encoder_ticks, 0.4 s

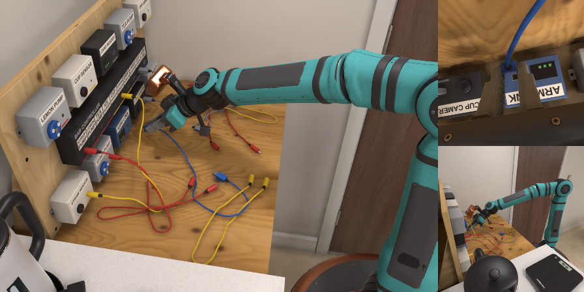R joints 50 -1 116 55 28 -71, 580 -486 55, 74 -28 -62, 36 93 0, 16. Camera 555 428 738, -13 -75 -65, -98 18 -1
2617,2035,3369,2676,2364,1245,16

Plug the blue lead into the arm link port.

2604,2058,3345,2680,2354,1251,0
